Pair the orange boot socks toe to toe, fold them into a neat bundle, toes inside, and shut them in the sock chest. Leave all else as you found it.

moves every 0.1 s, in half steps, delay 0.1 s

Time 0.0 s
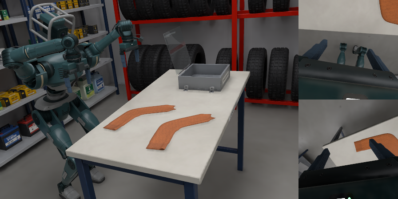C522 R406604558500600500559500581110e333561568 L462603645500600499442500419110e450560719

hold
B502499500
B507495500
B515489500
B522483500
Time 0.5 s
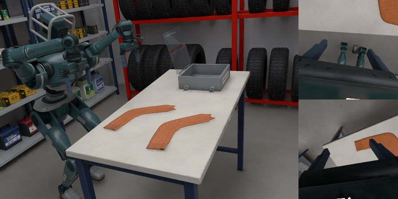C522 R407604555500600500559500581110e334561564 L463603642500600499442499419110e451560715

B528478500
B534474500
B539471501
B543469501
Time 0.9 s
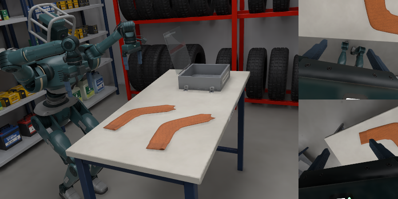C522 R413604538500600500559500581110e340561547 L469603624500600499442500419110e456560698

B546466500
B547464500
B547464500
B547465500
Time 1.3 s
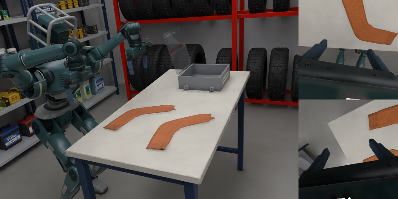C522 R421604513500600500559500581110e347561522 L477603600500600499442500419110e464560673

B546466501
B543468501
B539471500
B534474500
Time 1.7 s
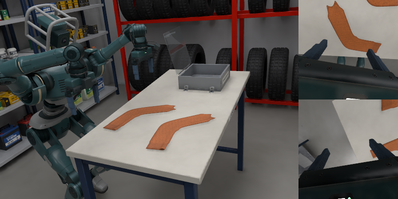C522 R428604490500600500558500581110e355561499 L484603577500600500442500418110e471560651

B529478500
B523483500
B516489500
B508494500
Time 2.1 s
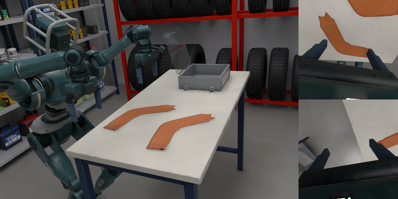C522 R433604478499600500558500581110e359561487 L488603564500600500442500418110e476560638

hold
hold
hold
hold
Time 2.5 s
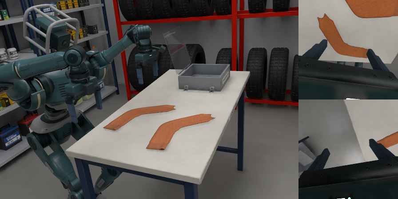C522 R433604477500600500558500581110e359561486 L488603564500600499442500418110e476560637

hold
R523512506497502498492 L521512495499496494493
R548526515493506493479 L547526489497492488479
R573540522490508490500 L572542482493490483500
R586546527487510488476 L586550480492486477479
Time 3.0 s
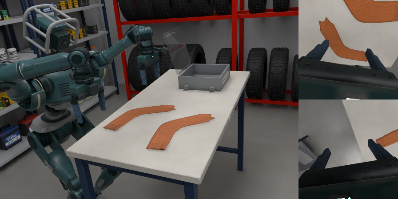C522 R440608479503600496561501579095e365562487 L495606562506600498445502416093e477562636

R594548530485510487500 L591552479490484476500
R594548530486510485481 L592552477490486476482
R594550530487510483500e565510529 L595550477490486476500e507522480
R594550530486510482482 L593550476489486475482e506522477
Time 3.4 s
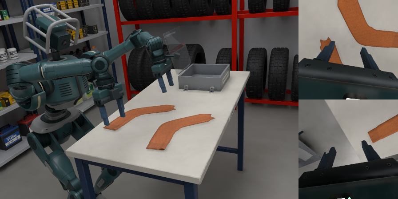C522 R460618486512598485567503574063e380565493 L515618558524597493456505410063e479568632

R594550530486510482500 L593550476487486473500
R594548530487510483482 L594552479486486475482
R593548527487510483500 L592550477486486475500
R589544527487508483490 L587546478486488478490
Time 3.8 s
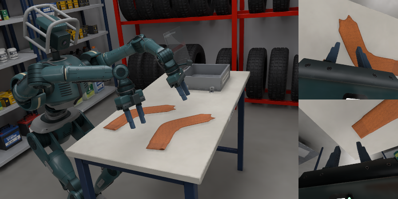C522 R480629493522594474573502569036e396570503 L536629553542590488467503406037e481576626

R571536521489506487500 L567536482488490482500
R548526515493504490500 L548526488492494487500
R524512507 L525512493496496492500
R509502501
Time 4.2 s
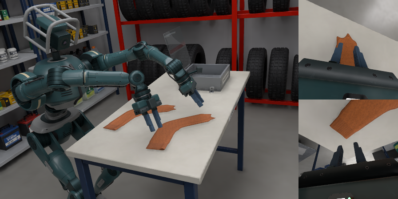C522 R494636497528590467575500566030e404576510 L549636550553584486473500404031e481582622

hold
hold
R501518496500502500500 L501518498
R501538491 L505540496
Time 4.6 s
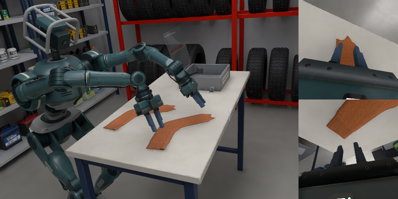C522 R495637497529590467575500566030e405577510 L550636550554583485474500403031e481582621

R504556491 L506556495500502500500
R504558491 L506558495
R503548492 L504548498
R501536496 L501536498
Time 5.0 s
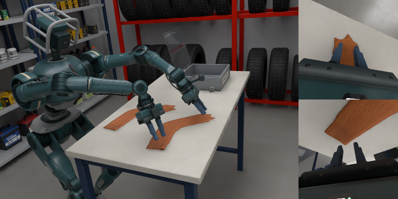C522 R495648495528590467576500565030e406583509 L551648549554583485473500404031e482589619

R498528499500502500500 L500526500
R500522500 L500522500
R501514498 L500516500
R501506498
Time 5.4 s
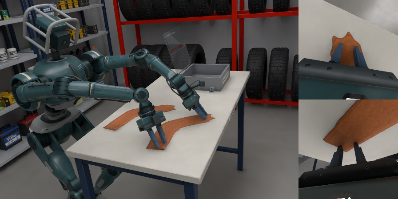C522 R495654495528590467576500564030e407586510 L551652549555582485473500404031e482590619

hold
hold
R501504498500500500490 L502512501500500503490
R502506497500500500490 L502508501500500503490
R501506498500500500490 L500508503502500501490
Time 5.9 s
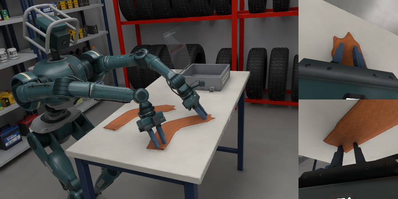C522 R495654494529590466576500564021e407586509 L551652549554583484473499404021e482590619

R498506503502500501490 L498508503502500501490
R499506502502500501491 L499506502502500501492
R500506500500500500495 L500508500502500501494
R500506500500500500495
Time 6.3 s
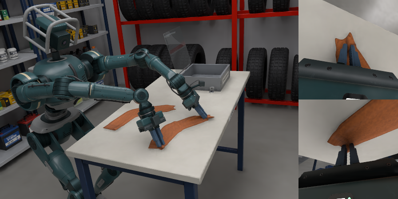C522 R495654495529590466576500565003e407586509 L551652549554582485473500404004e482590619

L499508502
R500506500
L502508501
hold
hold
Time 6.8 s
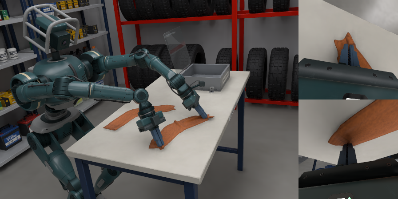C522 R495654495529590466576499565002e407586509 L551652549554582485473500404004e482590619

R499482502 L499482504
R497454505500500503500 L498456506500500503500
R494426508 L495426507
R493412510502500501500e490450507 L494412508
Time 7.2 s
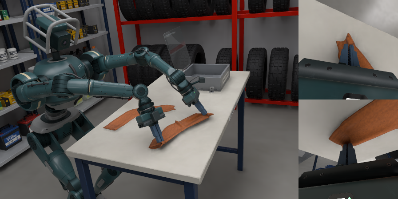C522 R495645496528590466576500565002e405581509 L550643550554583485473500404004e482586621

R490410515503502502500 L492408511502500501500
R485412521503502502500 L488412516502502504500e492450519
R475418531505502503500 L481418526
R467424540505504506500 L473424535501502506500
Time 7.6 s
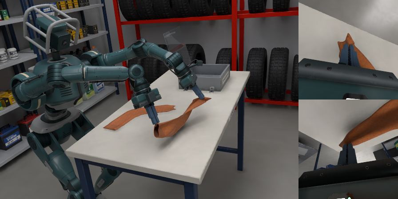C522 R491625500526591469577499564002e402570511 L548624554552584485472500404004e481575627

R456438555507506507500 L463438545503504507500
R444454568510506507500 L455452556504506508500
R437472575511506508500 L447470563503506510500
R433488580512506511500 L444486565503506510500
